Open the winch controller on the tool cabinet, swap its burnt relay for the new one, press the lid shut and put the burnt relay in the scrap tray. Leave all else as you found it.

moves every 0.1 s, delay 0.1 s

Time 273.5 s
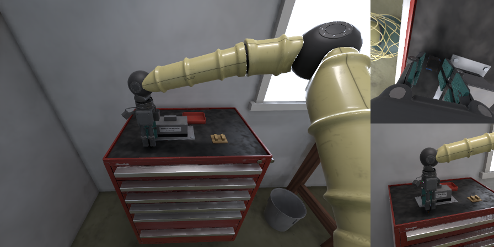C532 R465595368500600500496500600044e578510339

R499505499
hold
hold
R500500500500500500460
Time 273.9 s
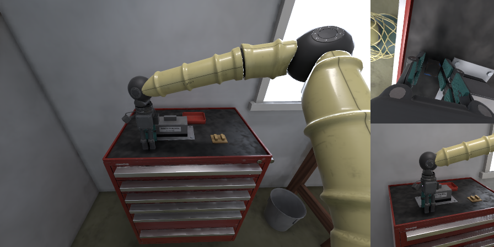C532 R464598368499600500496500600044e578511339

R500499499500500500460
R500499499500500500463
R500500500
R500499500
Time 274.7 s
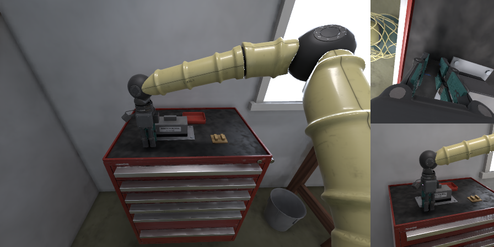C532 R465594368499600500496500600027e578509338

R499480500
R499487500
R500494500
R500498500
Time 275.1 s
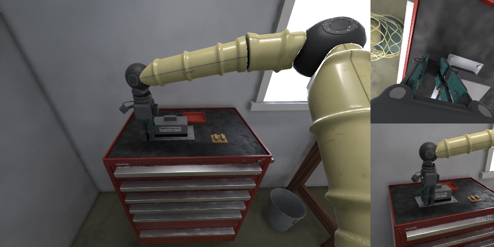C532 R464587368499600500496500600027e579507336

hold
hold
R500494500
R501485501
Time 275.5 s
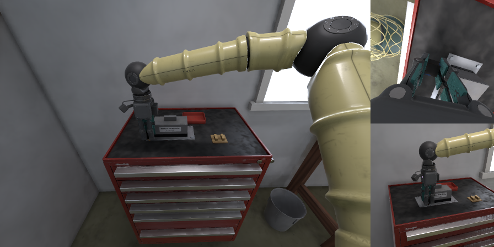C532 R464586368499600500496500600027e579507336

R504473504
R509465510
R519467522
R527475533
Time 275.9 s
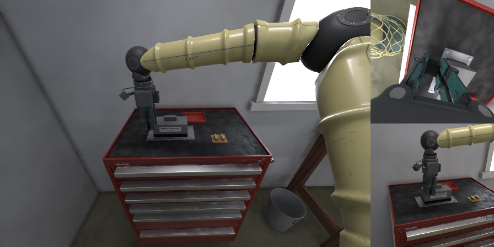C532 R469572373499600500496500600027e582504334

R531486539
R533495541
R534500541501500499500
R536502541
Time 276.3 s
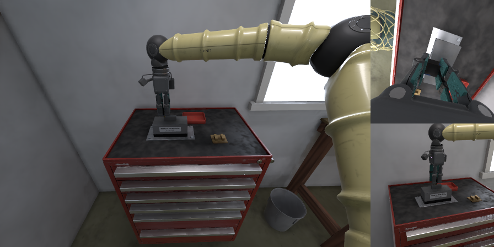C532 R483569391499600500496500600027e590508334

R537502541
R535502540
R534503540
R533505540
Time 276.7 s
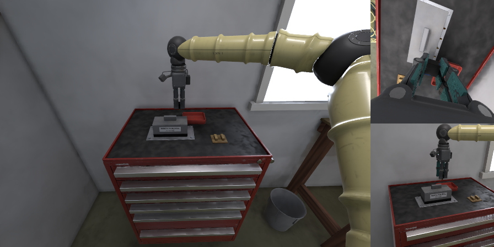C532 R500570409499600500496500600027e595514336

R532512539
R531520537
R526533530
R519543522
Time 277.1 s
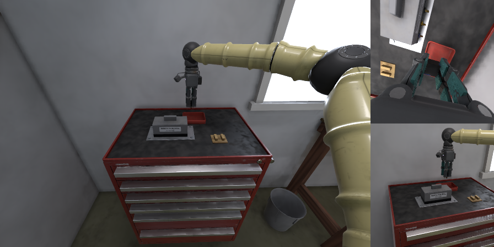C532 R513578424499600500496500600027e598522340

R510545513
R503540505
R499528500
R498516498
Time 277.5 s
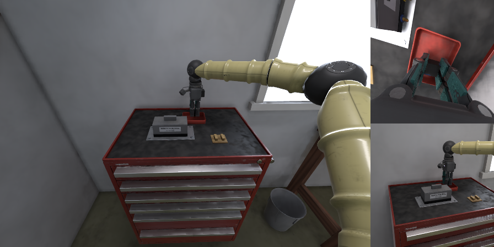C532 R516595428500600500496500600027e600529343

R499507498
hold
hold
R500503500499500500515
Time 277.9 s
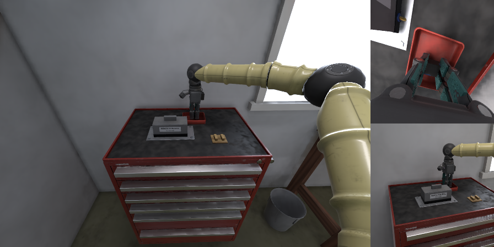C532 R516597428500600501496499600027e601530343

hold
hold
hold
R499497499
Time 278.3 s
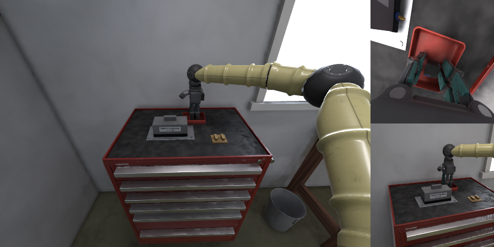C532 R516598428500600500496500600042e601530343

R499492499
R499485500
R499472499
R500460498500500500540
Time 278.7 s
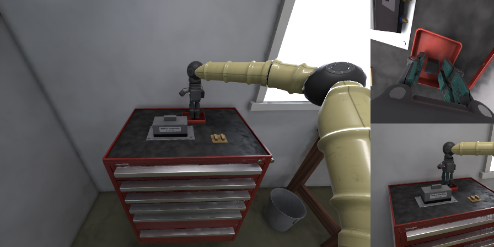C532 R515590427499600500496500600042e600527342

R500457492500500500540
R500462486500500500540
R499473485500500500540
R499484489500500500523
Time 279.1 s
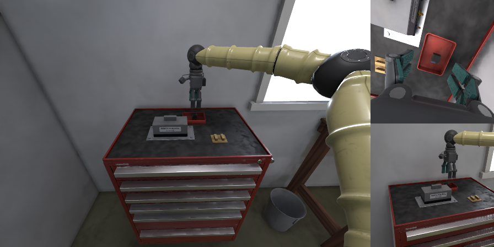C532 R515574423499600500496500600100e601520338

R499493494
R500498498
hold
hold
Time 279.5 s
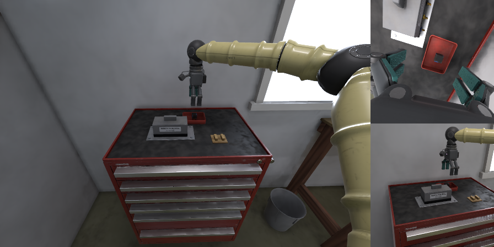C532 R515573421499600500496500600112e601519337

hold
hold
hold
hold
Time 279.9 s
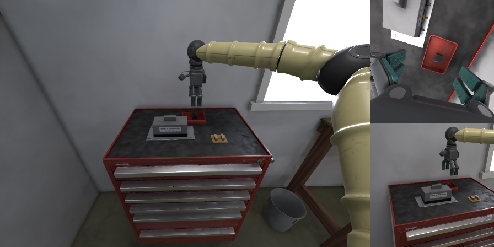C532 R515573421499600500496500600112e601519337

hold
hold
hold
hold
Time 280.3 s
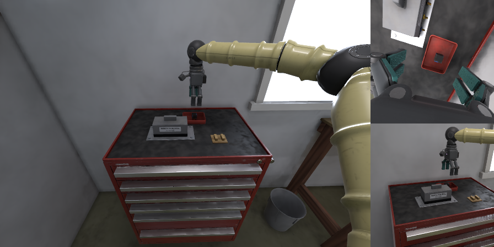C532 R515573421499600500496500600112e601519337

done
